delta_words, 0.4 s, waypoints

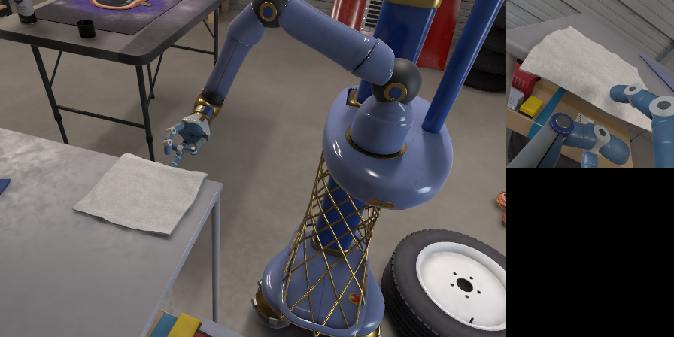R -149 590 704, -27 18 -95, -96 0 28, 48, tips 0 28 102, 29 17 147, -29 17 147. Camera 1535, 4 65 76, 100 -7 0

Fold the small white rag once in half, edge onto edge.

R left 11 down 1 near 24 tipaway 0 close 1t500500501
